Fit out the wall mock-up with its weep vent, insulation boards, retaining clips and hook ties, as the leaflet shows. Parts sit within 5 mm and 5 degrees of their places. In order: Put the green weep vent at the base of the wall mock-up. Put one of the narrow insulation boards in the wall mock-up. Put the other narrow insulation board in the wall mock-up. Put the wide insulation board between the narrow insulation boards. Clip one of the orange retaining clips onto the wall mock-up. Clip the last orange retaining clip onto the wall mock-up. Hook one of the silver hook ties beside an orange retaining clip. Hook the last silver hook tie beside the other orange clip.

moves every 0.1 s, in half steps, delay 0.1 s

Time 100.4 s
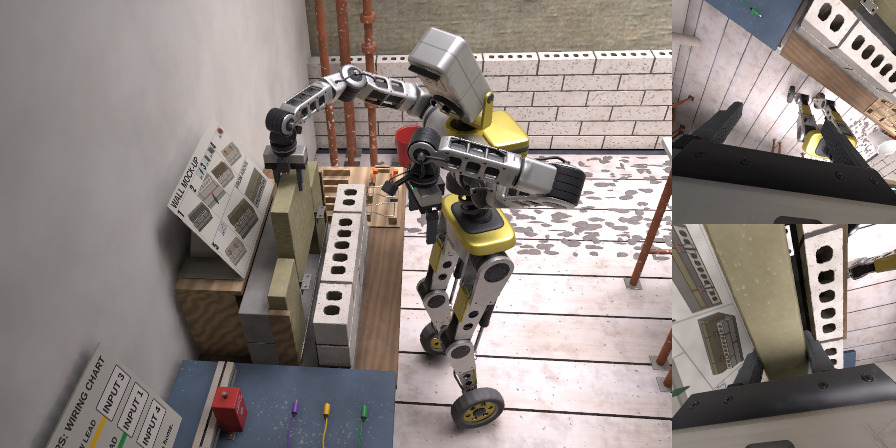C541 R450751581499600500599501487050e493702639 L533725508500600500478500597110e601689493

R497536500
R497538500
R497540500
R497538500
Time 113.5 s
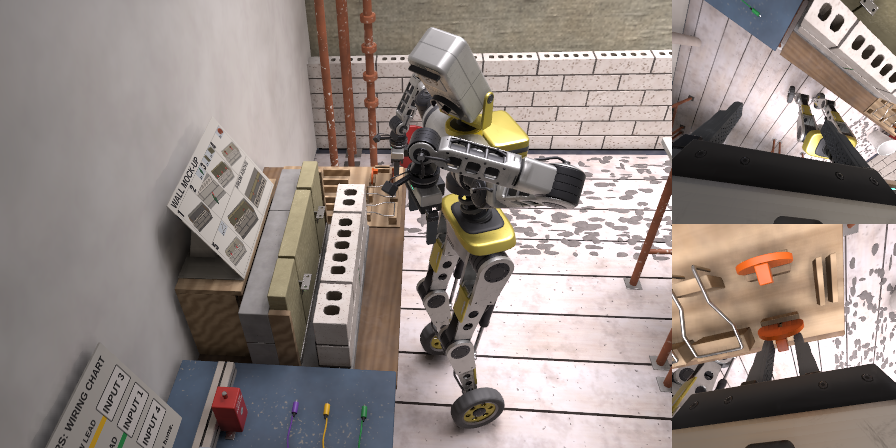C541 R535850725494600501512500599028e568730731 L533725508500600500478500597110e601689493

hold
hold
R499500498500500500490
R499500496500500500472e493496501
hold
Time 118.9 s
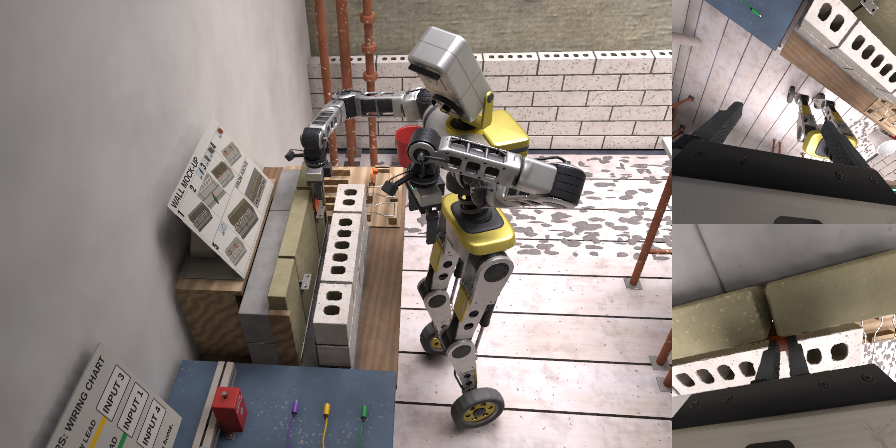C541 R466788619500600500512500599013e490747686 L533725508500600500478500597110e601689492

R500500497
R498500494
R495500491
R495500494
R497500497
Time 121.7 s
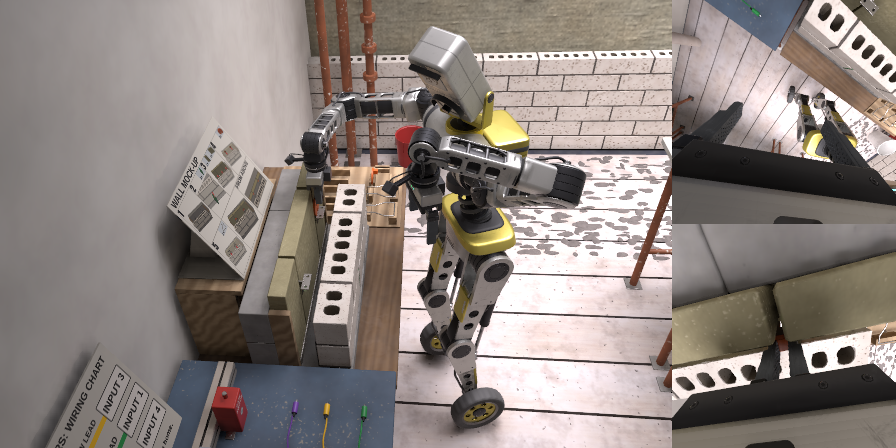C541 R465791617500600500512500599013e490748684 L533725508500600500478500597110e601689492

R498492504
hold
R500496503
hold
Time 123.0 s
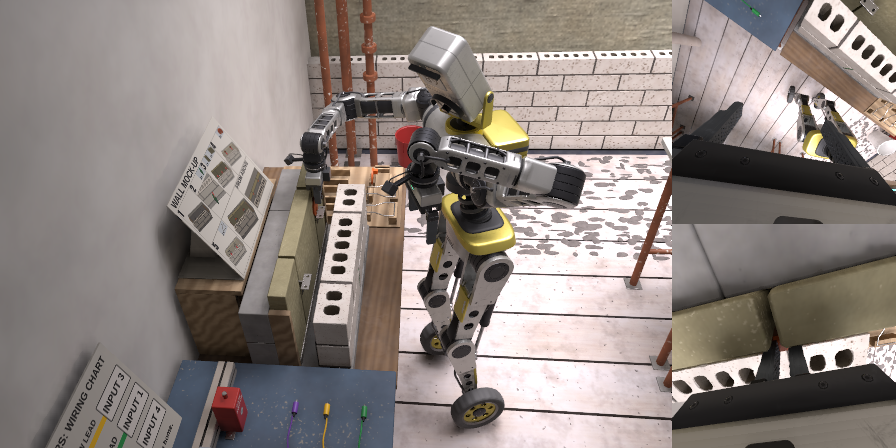C541 R465792618499600500512500599013e490748685 L533725508500600500478500597110e601689492

R498514501
R498514501
R498512501
R500508500
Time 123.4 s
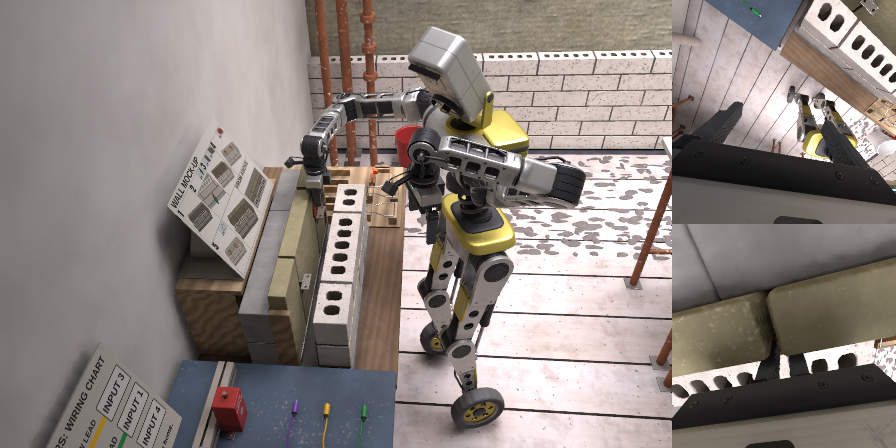C541 R464795618499600500512500599013e490749685 L533725508500600500478500597110e601689492

hold
R501502502
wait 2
R500502500
R500504500
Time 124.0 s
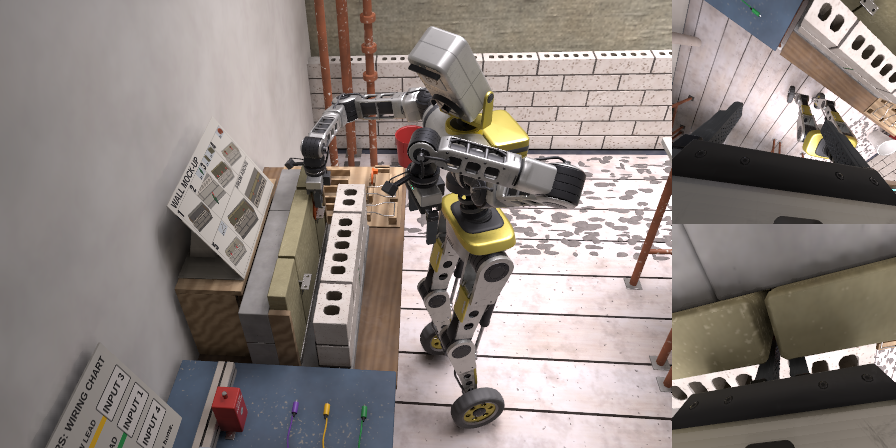C541 R465796618499600500512500599013e490750686 L533725508500600500478500597110e601689492

R501506502
R501506502
R501508502
R498510501
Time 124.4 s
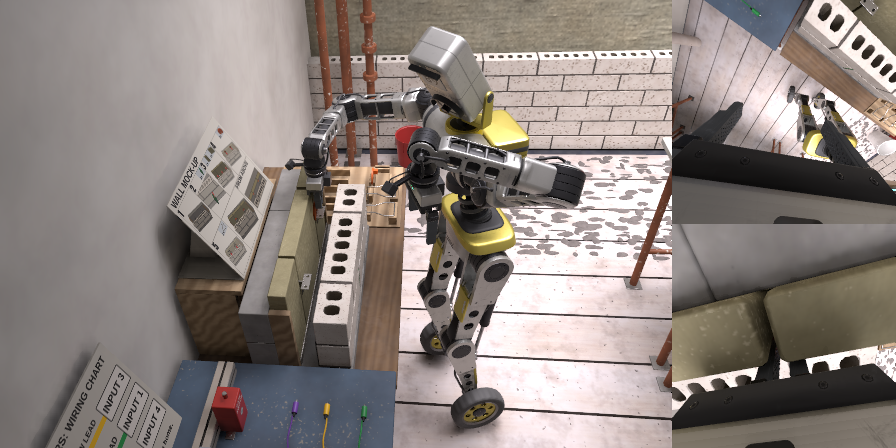C541 R465797618499600500512500599013e491750686 L533725508500600500478500597110e601689492

R498510501
R498510501
R500510500
R500508500
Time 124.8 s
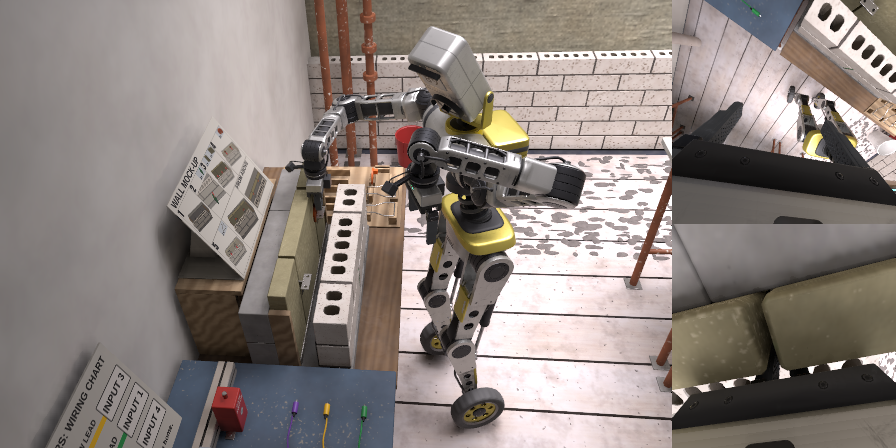C541 R464799618499600500512500599013e491751686 L533725508500600500478500597110e601689492

R501506502
hold
R501504502
hold
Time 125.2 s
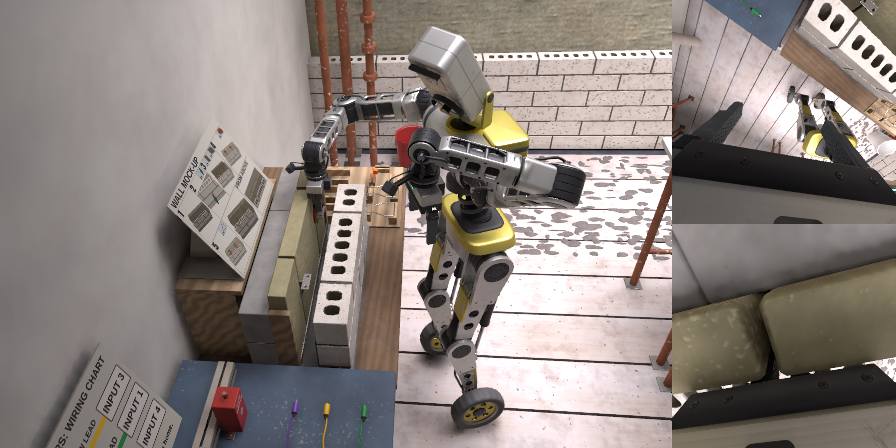C541 R464800618498600500512500599013e491751686 L533725508500600500478500597110e601689492

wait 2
R502506499
R500508500
R500510500
R500512500
R501514502
hold
R502516499
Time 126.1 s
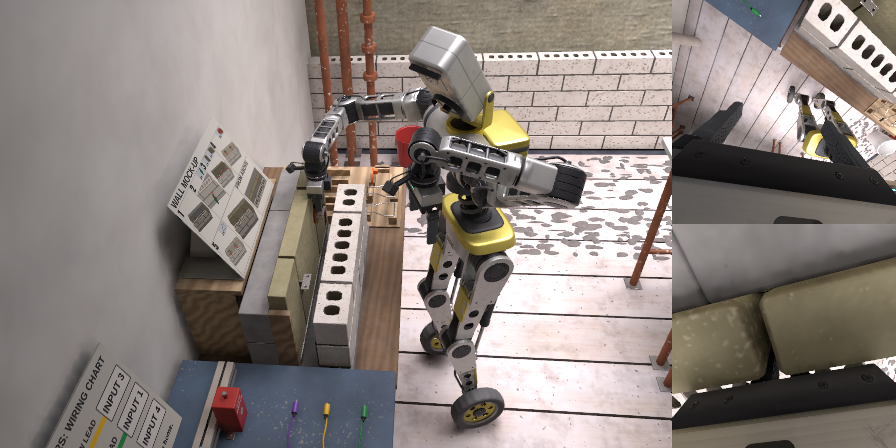C541 R464800618498600500512500599013e491751686 L533725508500600500478500597110e601689492

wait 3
R503514500
hold
R503510500
R502508499
R503504500
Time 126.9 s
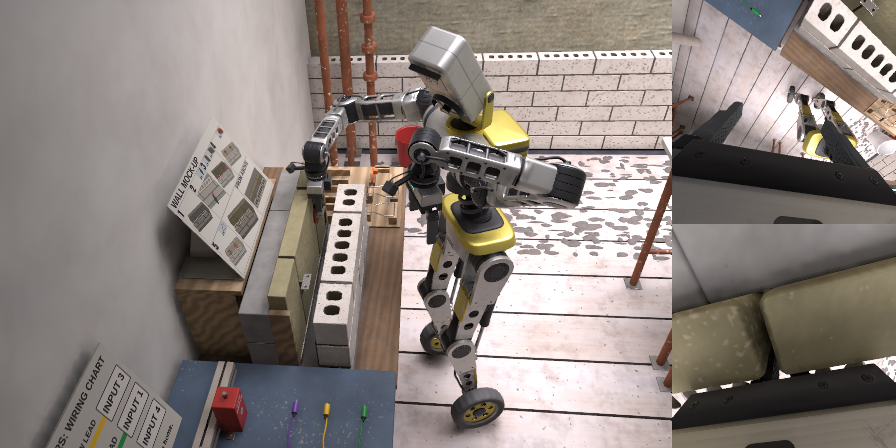C541 R464800618498600500512500599013e491751685 L533725508500600500478500597110e601689492

R501500502
R501498502
hold
R500496500
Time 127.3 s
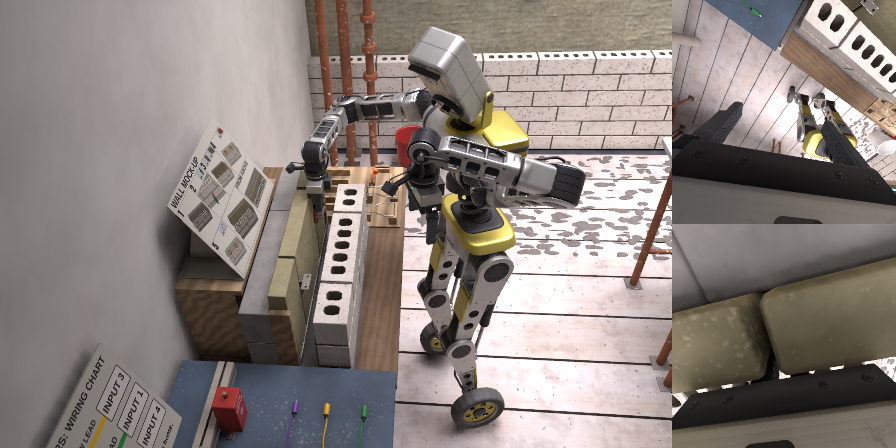C541 R465800618499600500512500599013e491751686 L533725508500600500478500597110e601689492

hold
hold
R500498500
hold
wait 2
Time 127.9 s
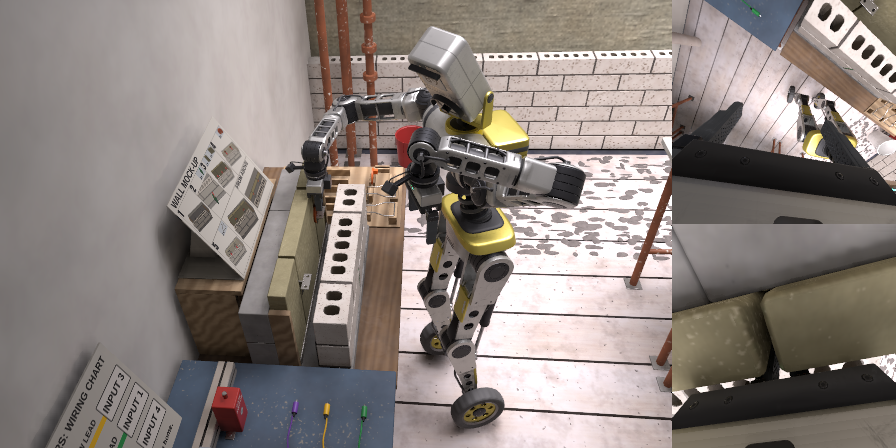C541 R465799618499600500512500599013e491751685 L533725508500600500478500597110e601689493

hold
R501498502
R500496500
R498496501
R498496501
hold
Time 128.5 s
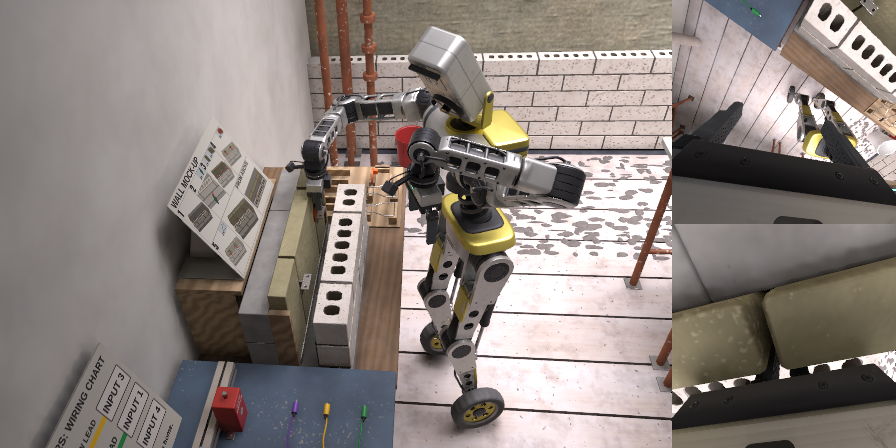C541 R465798618499600500512500599013e491751685 L533725508500600500478500597110e601689492

hold
R500500500
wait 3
R500502500
R500504500
R498506501
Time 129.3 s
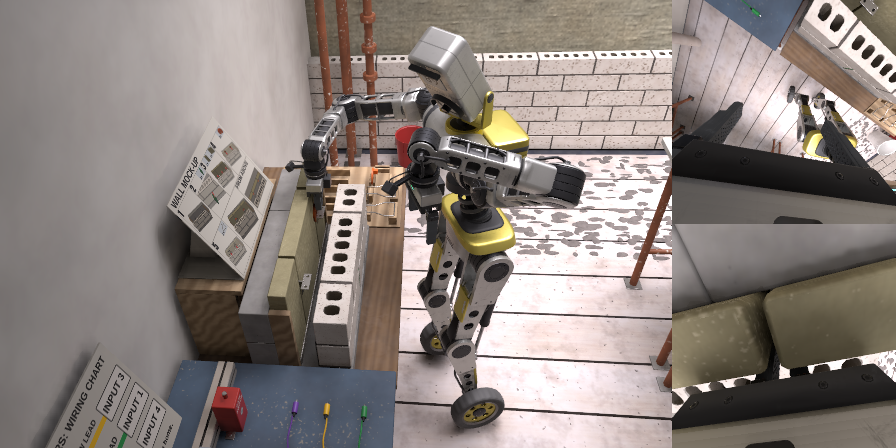C541 R464798618499600500512500599013e491751685 L533725508500600500478500597110e601689492

R498508501
R500508500
R500508500
R500508500
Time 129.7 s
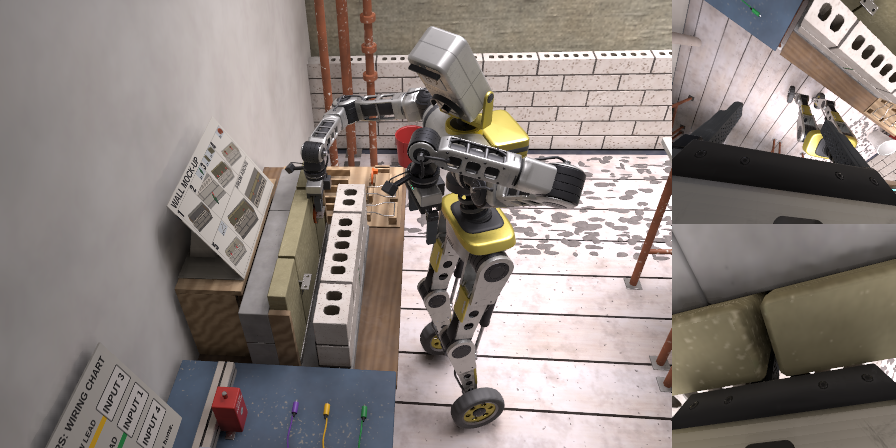C541 R464800618499600500512500599013e491751685 L533725508500600500478500597110e601689492

R500512500
R500514500
R500518500
R500520500
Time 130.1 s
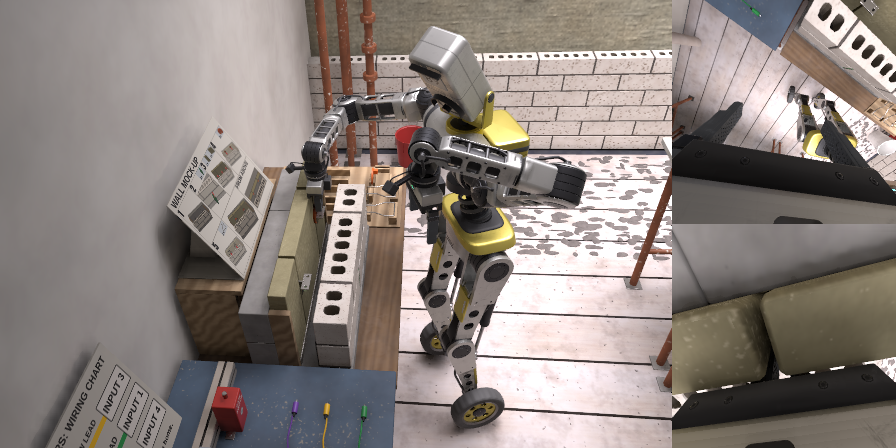C541 R464800618498600500512500599013e491751685 L533725508500600500478500597110e601689492

R500522500
R500524500
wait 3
R500522500
R501520502
R501516502
R501514502
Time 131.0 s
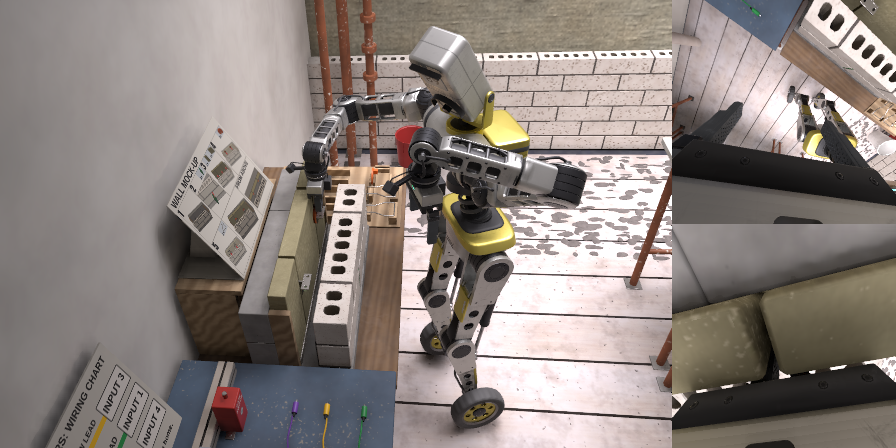C541 R464800618498600500512500599013e491751685 L533725508500600500478500597110e601689492

R501510502
R501506502
hold
R501504502
hold
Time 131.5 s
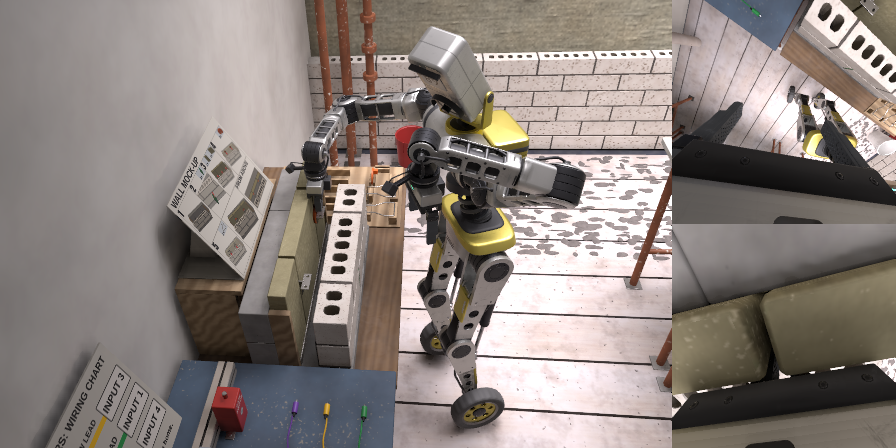C541 R464800618498600500512500599013e491751686 L533725508500600500478500597110e601689493

hold
R501504502500500500517
hold
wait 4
R500490500
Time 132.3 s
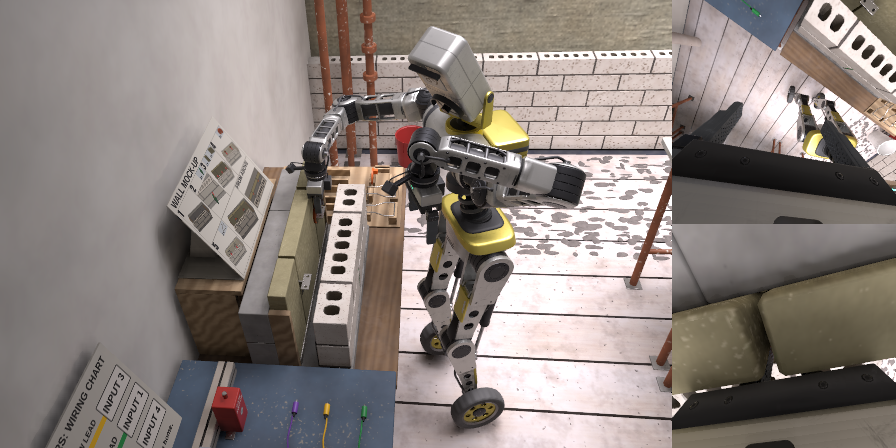C541 R464800619498600500512500599030e491751686 L533725508500600500478500597110e601689493

R503476500
R507458499
R512450505
R520458530
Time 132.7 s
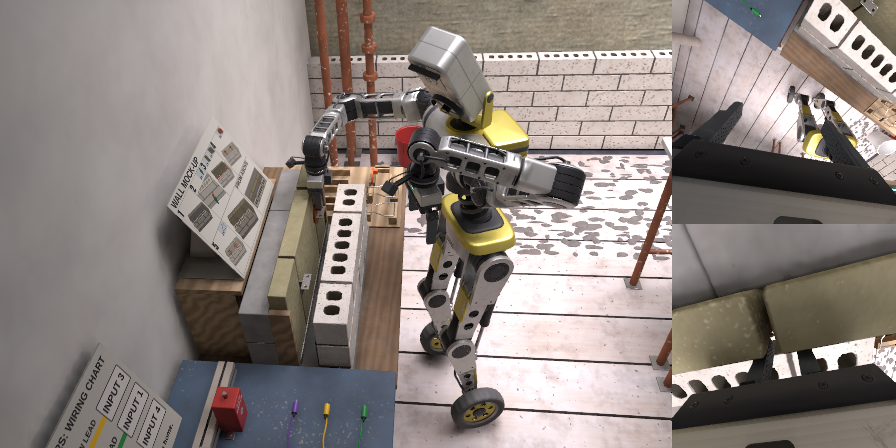C541 R466793619498600500512500599030e490749686 L533725508500600500478500597110e601689493

R528472555
R531484568
R533492572500500497500
R533494572
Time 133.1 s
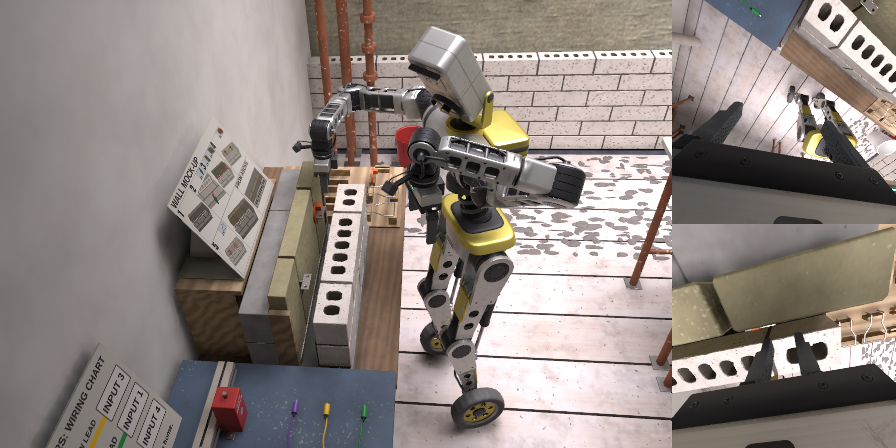C541 R472788633499600500512500599030e498746700 L533725508500600500478500597110e601689492

R533496572
R531498573
R529500575
R529506575501500502500
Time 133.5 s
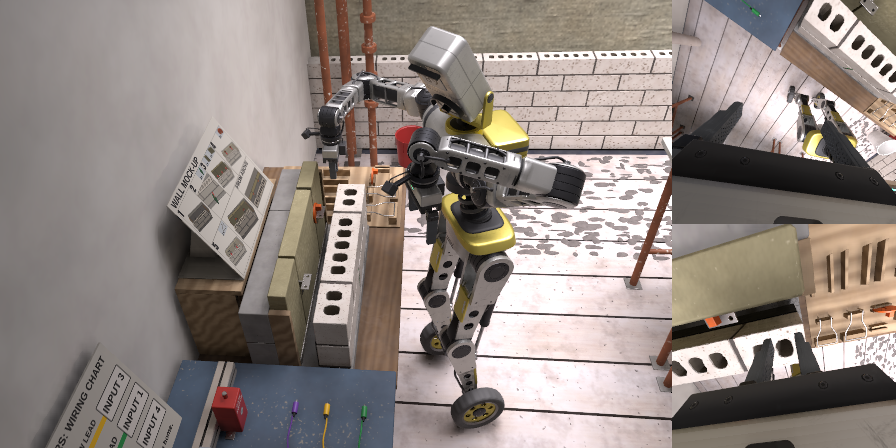C541 R478787647499600500512500599030e507744710 L533725508500600500478500597110e601689492

R530510572
R530514569
R529518568
R530520566
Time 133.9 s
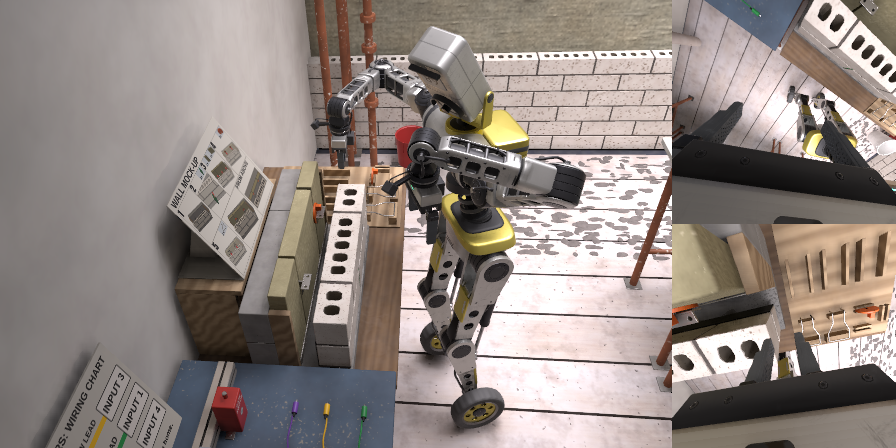C541 R485790665498600500512500599030e527739725 L533725508500600500478500597110e601689492

R531522568
R529524568501500502500
R527526569e578474518
R529528568
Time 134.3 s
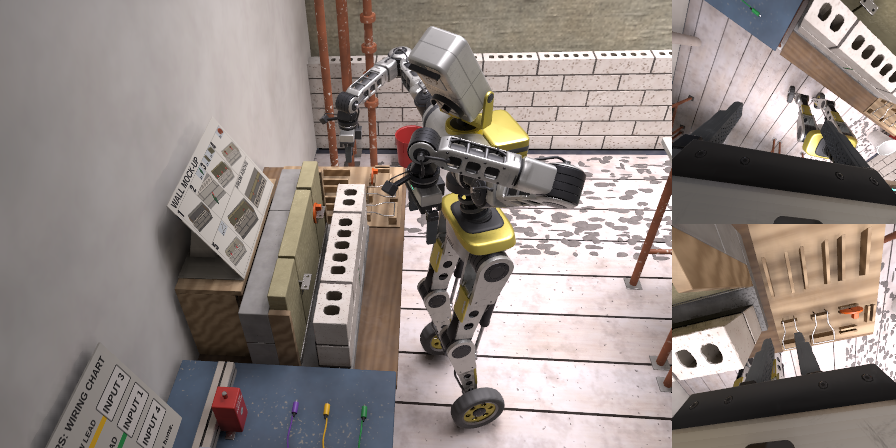C541 R491794678497600501512500599030e540733729 L533725508500600500478500597110e601689492

R527528566
R527532566
R529536565498500501500e557476499
R528538563
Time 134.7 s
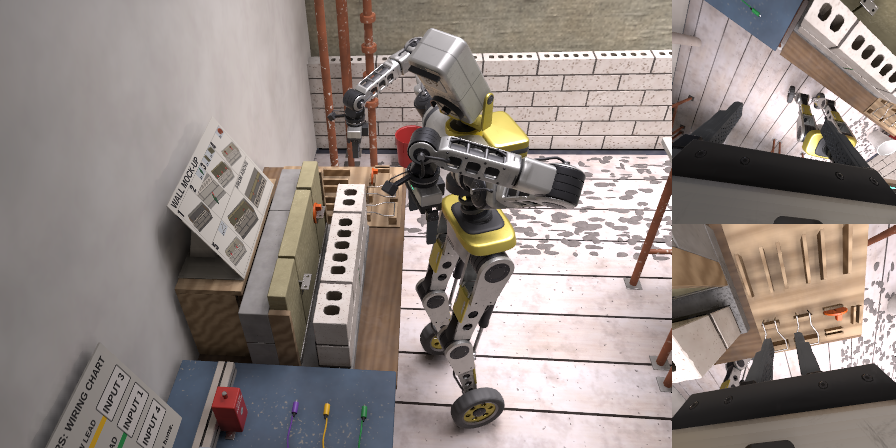C541 R498802695497600500512500599030e558726731 L533725508500600500478500597110e600689493

R526540565501500502500
R526544562
R527544559
R525546557
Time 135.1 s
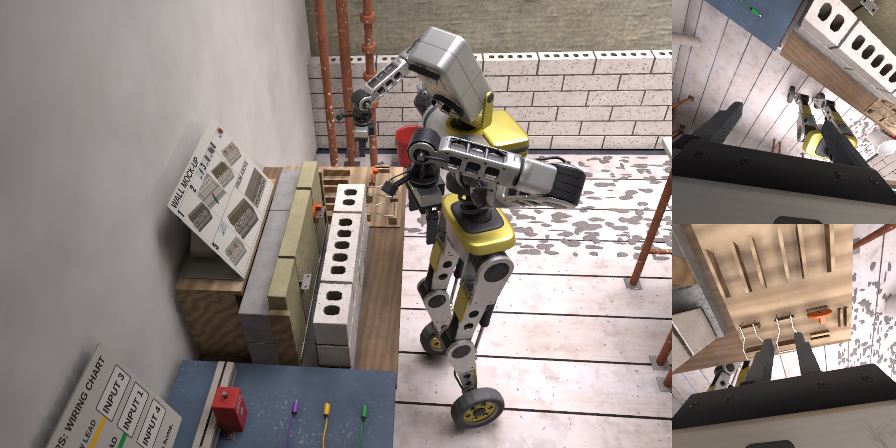C541 R504812708497600500512500599030e565722730 L533725508500600500478500597110e601689493

R524550556
R526554552500500503500
R529560549e500506500
R529562543
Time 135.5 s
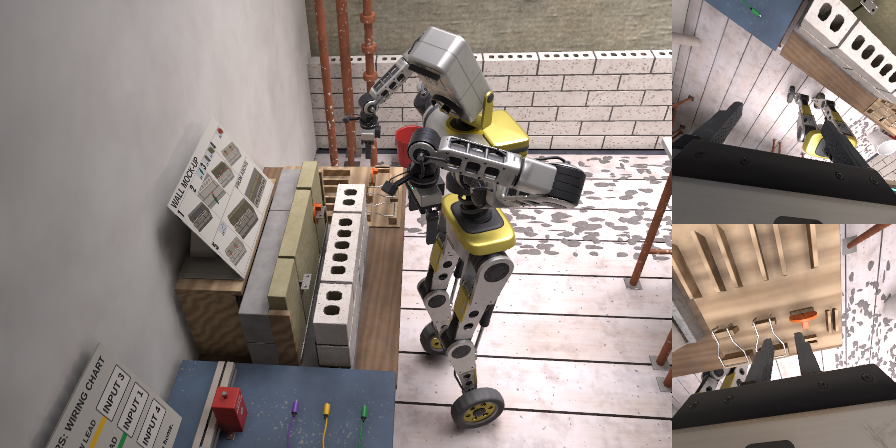C541 R509824720495600500512500599030e565722730 L533725508500600500478500597110e601689493

R527562532
R524560525
R517554517
R512540511
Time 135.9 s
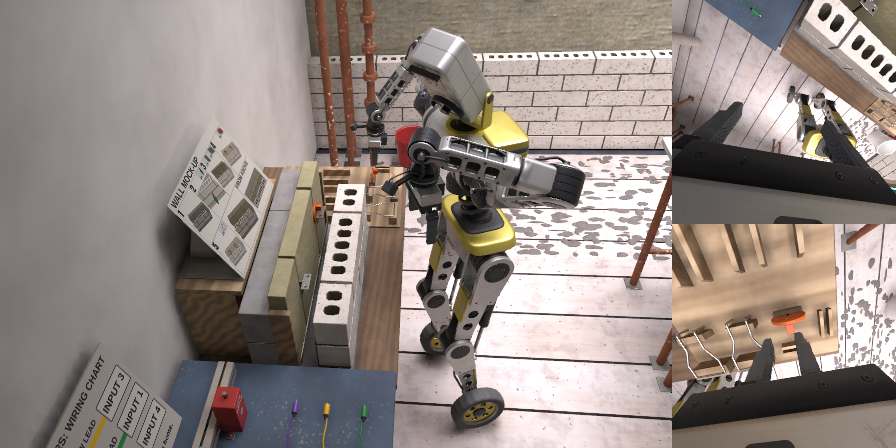C541 R514837726495600500512500599030e560725731 L533725508500600500478500597110e601689493

R506526508
R504514505
R501504502
hold
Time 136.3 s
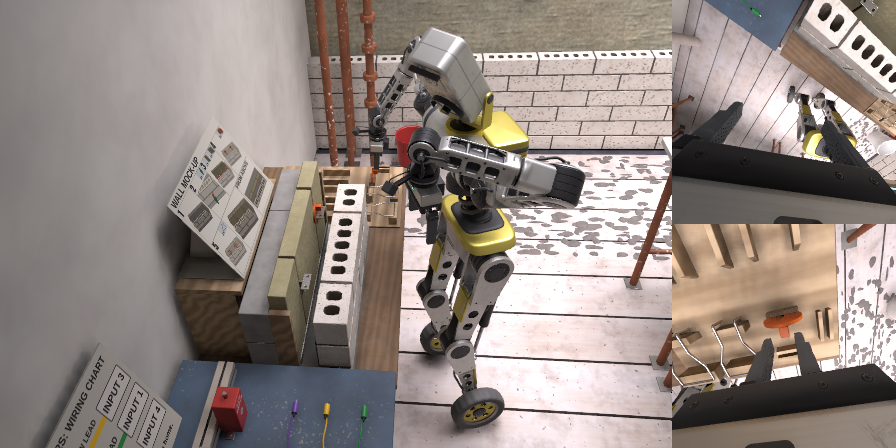C541 R515841727495600500512500599030e558726731 L533725508500600500478500597110e601689493

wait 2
R498504501
R496508501
R494512502
R494516502
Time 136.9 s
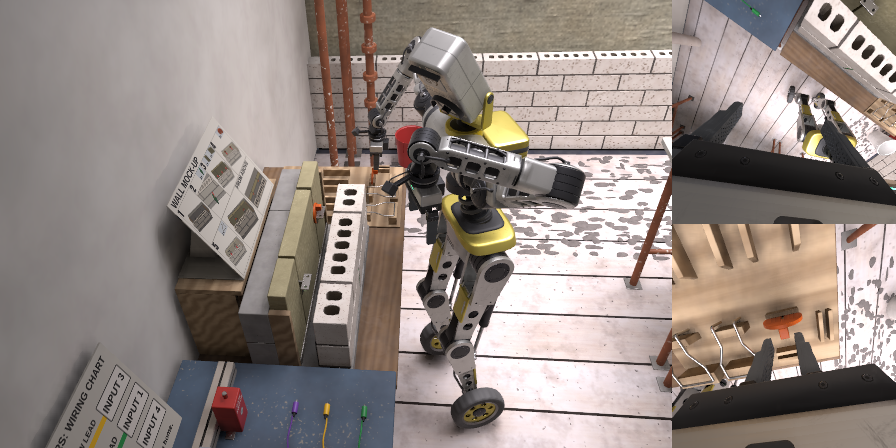C541 R515842727495600500512500599030e556727731 L533725508500600500478500597110e601689493

R497520503
R499522498
R500520500
R500516500
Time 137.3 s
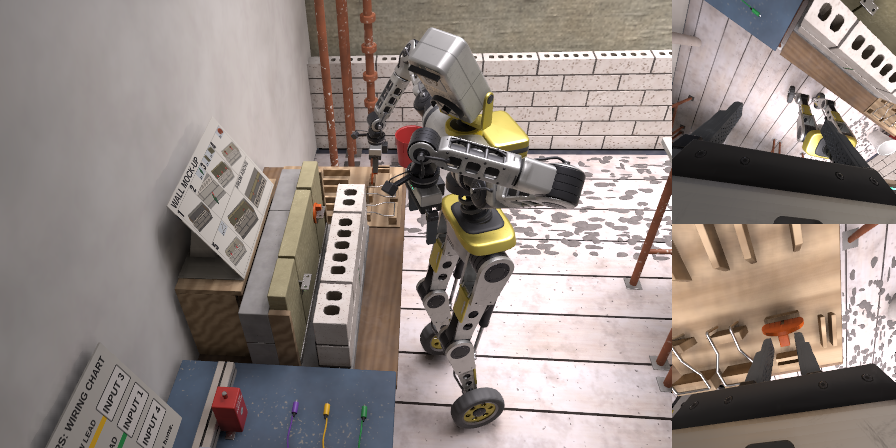C541 R514847727495600500512500599030e553729731 L533725508500600500478500597110e601689493

R500516500
R500520500
hold
hold
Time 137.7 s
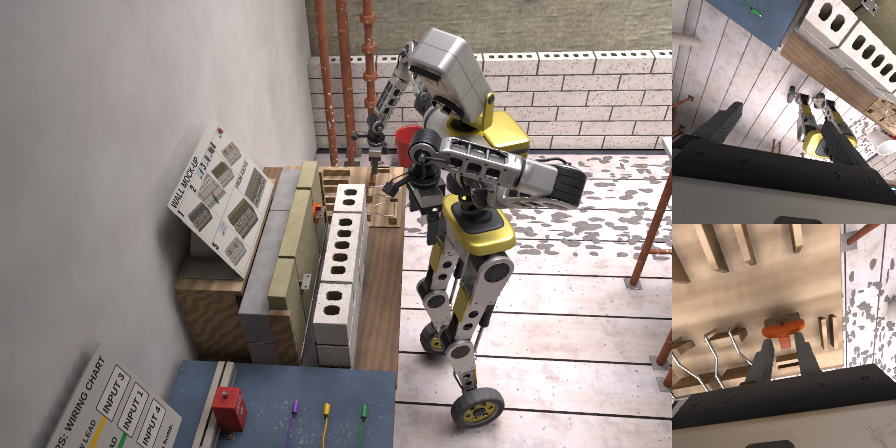C541 R513847728494600501512499599030e552730731 L533725507500600500478500597110e601689493

hold
R504518499
R504514499
R504512499
R504508499
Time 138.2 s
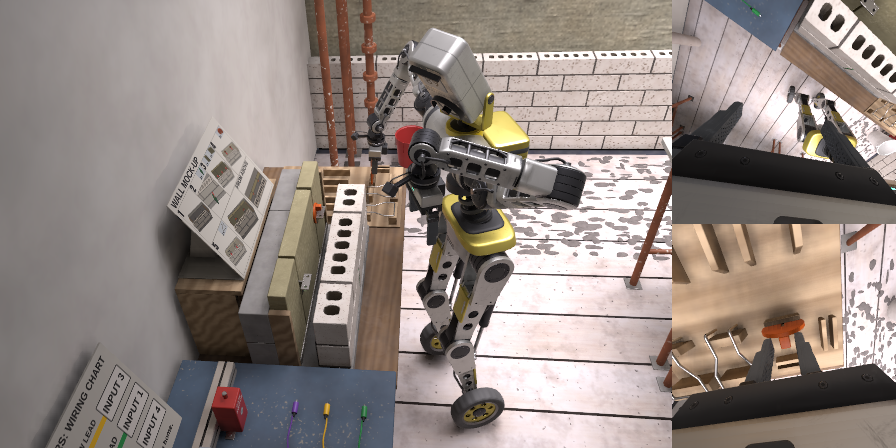C541 R513847728494600501512499599030e552730731 L533725508500600500478500597110e601690493

R504502499
R503498497
R503496497
R504494499
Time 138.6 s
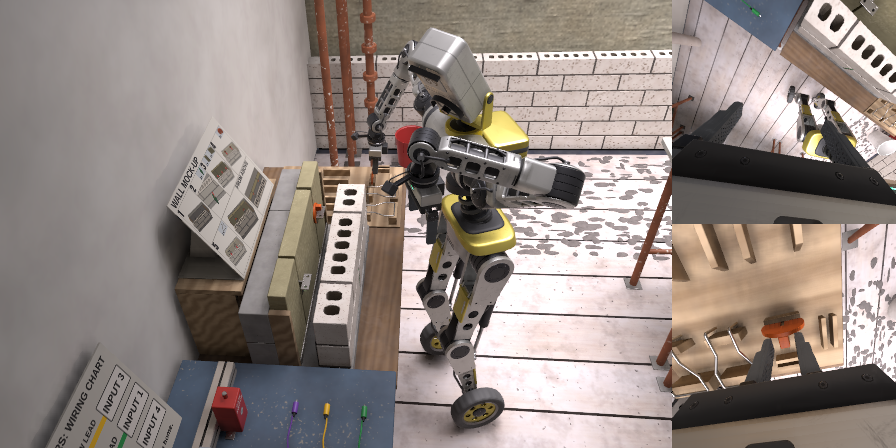C541 R514846727495600501512500599030e553729731 L533725508500600500478500597110e600689493

R504494499
R504496499
hold
hold
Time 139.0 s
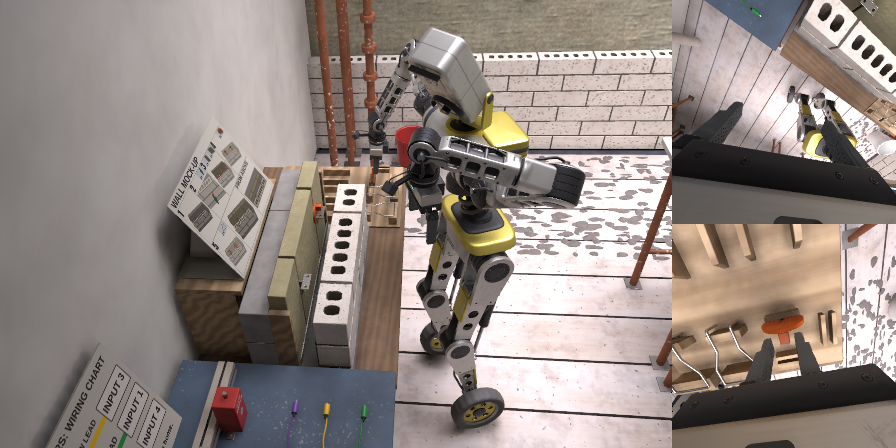C541 R515845727495600500512500599030e554728731 L533725508500600500478500597110e600689493

hold
R501502502
R501504502
R501506502
R500510503
R500512503
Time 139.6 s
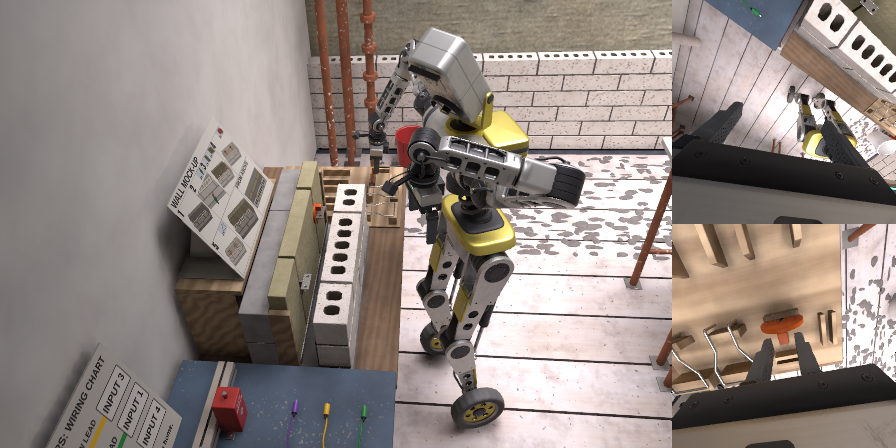C541 R515846728495600500512500599030e553729731 L533725508500600500478500597110e601689493

R500510500
R500508500
R500508500
R500508500
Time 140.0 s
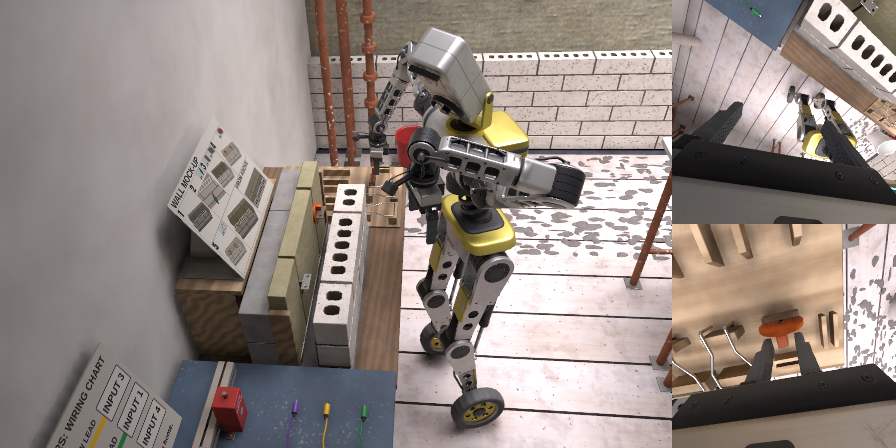C541 R515849728495600500512500599030e551730731 L533725508500600500478500597110e601689493

hold
R500502500
hold
hold
R499500498500500500488
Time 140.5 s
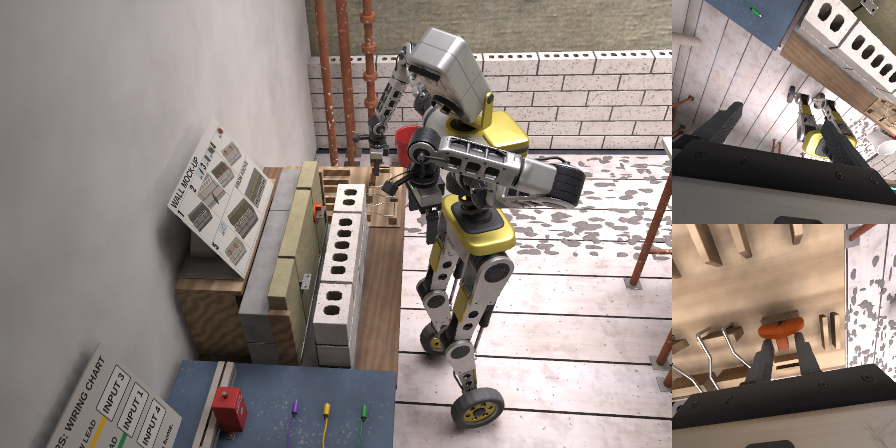C541 R515849728495600500512500599030e551731731 L533725508500600500478500597110e601689493

R499500498500500500470
hold
hold
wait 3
R500488500
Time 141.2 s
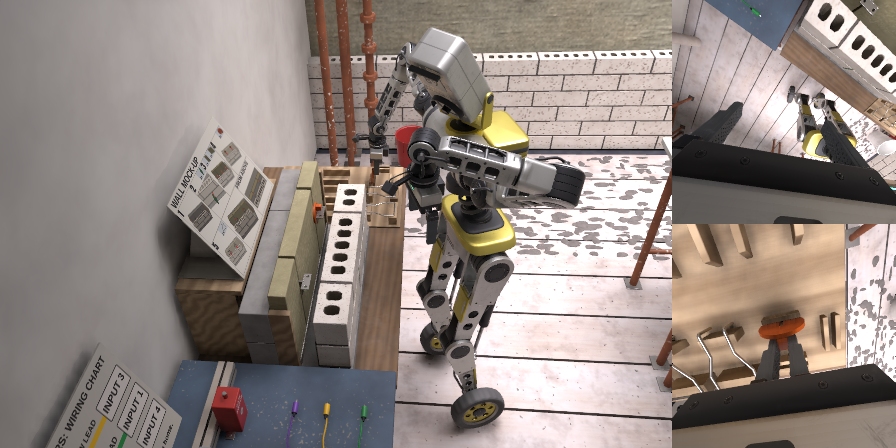C541 R515849727495600500512500599013e551731731 L533725508500600500478500597110e601689493

R500474500e527490501
R502456499
R502442496
R496430493
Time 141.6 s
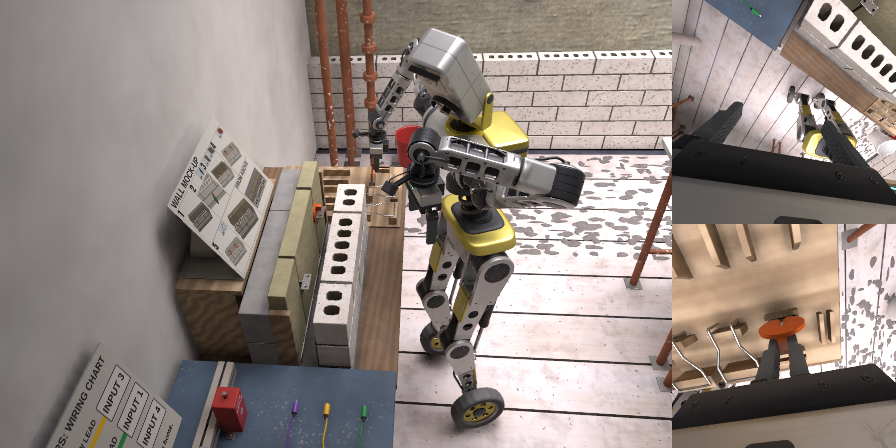C541 R515842727495600500512500599013e556728731 L533725508500600500478500597110e600690493

R491426487
R483426480e540478492
R478428474
R476432468
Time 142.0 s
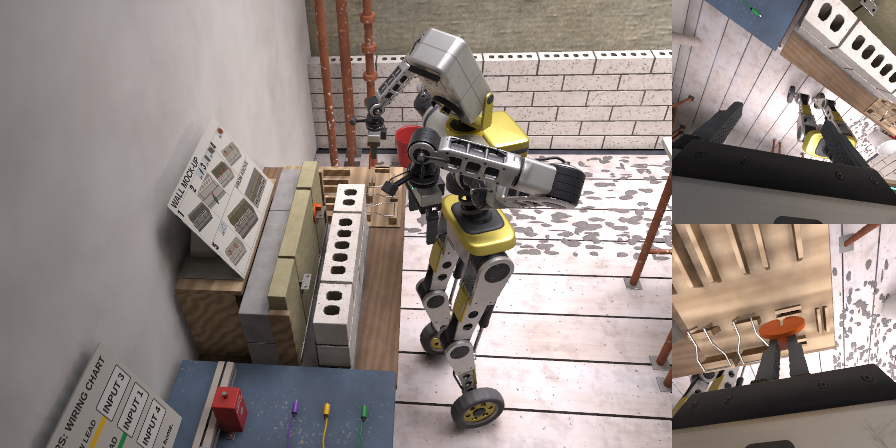C541 R512826724495600501512500599013e566721730 L533725508500600500478500597110e600690493

R475434464
R473438462500502500500
R473442460500504500500e506502500
R475442455500506500500
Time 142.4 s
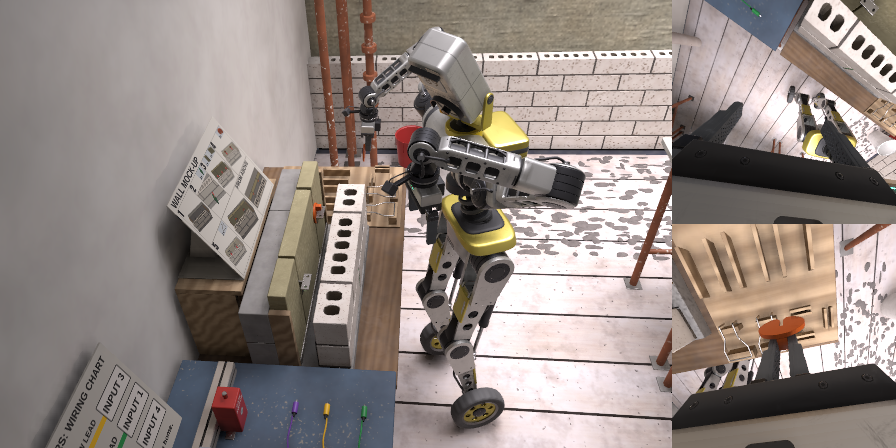C541 R506810715495600501513500599013e570719729 L533725508500600500478500597110e600689493

R475442453499508498500
R477446449499510498500
R475448445499508498500
R473452444500508497500
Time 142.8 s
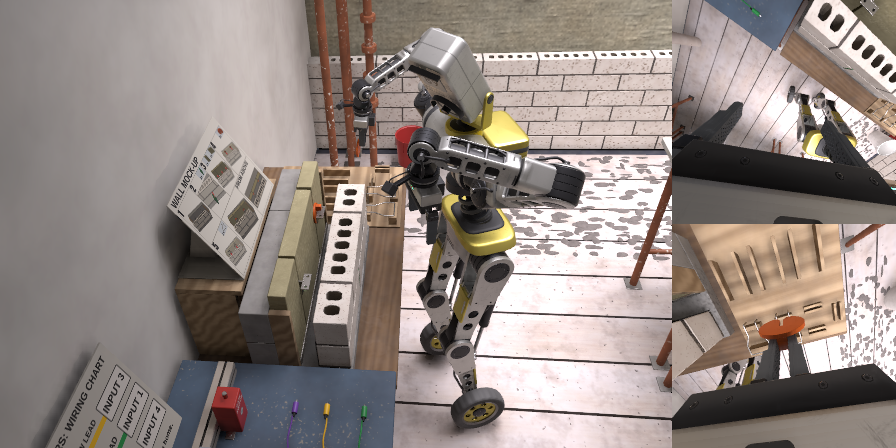C541 R501797703496600501519500598013e567720729 L533725508500600500478500597110e600689493

R472454442499508498500
R472458440499508498500
R474464438499508498500
R474468435500508500500
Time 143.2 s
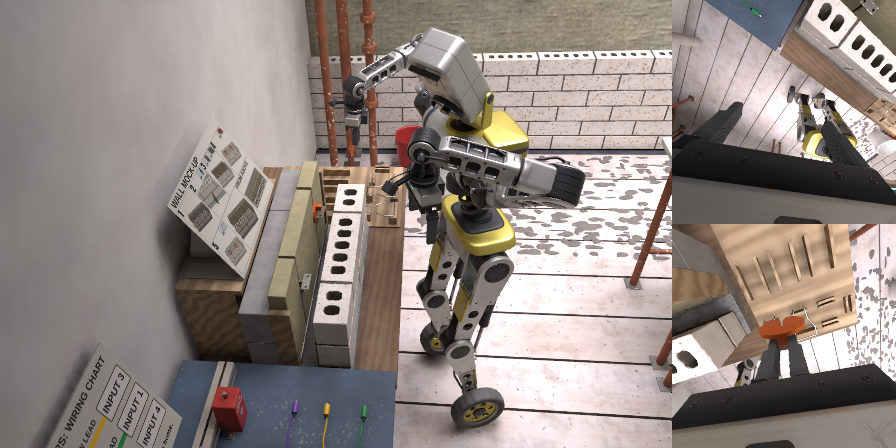C541 R496789692497600501525500597013e559724731 L533725508500600500478500597110e600689493

R474470433500510500500
R473480428499510498500
R472488427499508498500
R472494427499506498500
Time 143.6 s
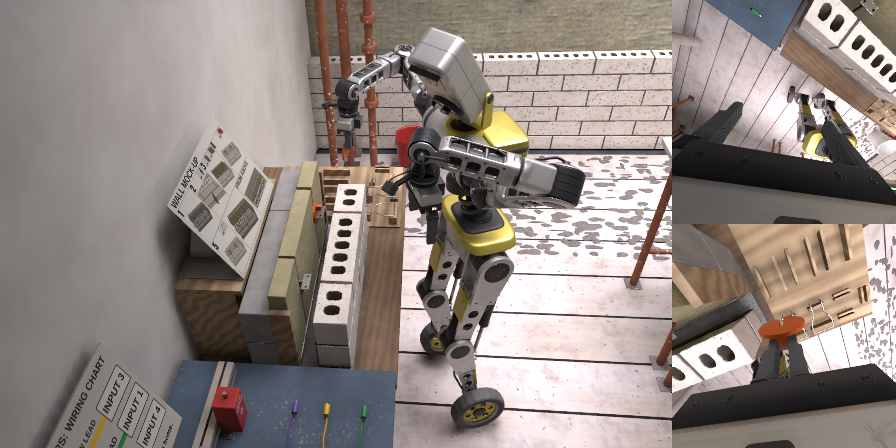C541 R490783675498600501532500595013e537734729 L533725508500600500478500597110e601689493

R472498427500506500500
R472502427500506500500e414534460
R472502427500506500500
R473502426500506500500
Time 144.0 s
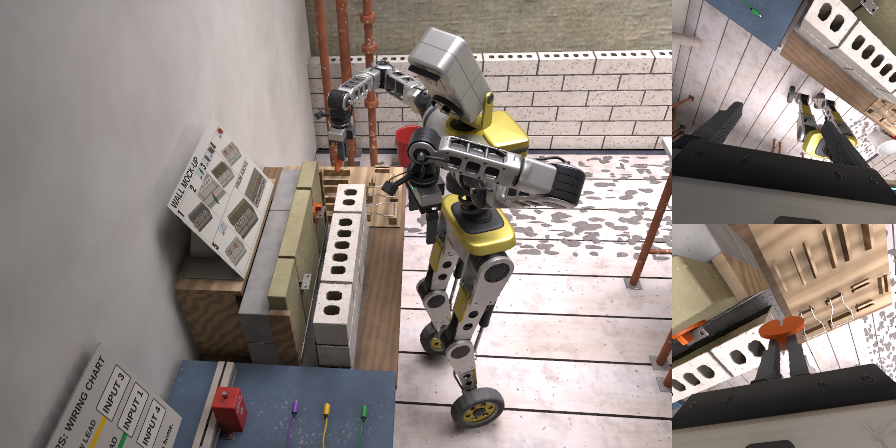C541 R484783660499600501536500593013e523741723 L533725508500600500478500597110e601689493

R475502424500504500500
R475500424498504501500
R475500424498506501500e438504440
R475498424500506500500e442484441
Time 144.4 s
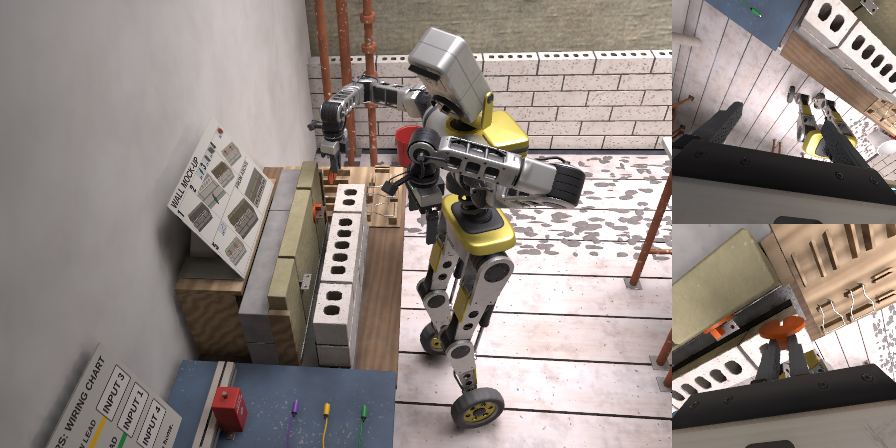C541 R478783641499600501541500591013e503747706 L533725508500600500478500597110e601690493

R475498424500504500500e447476438
R476500423498504501500
R478500424498506501500e458486436
R480500430e464478439
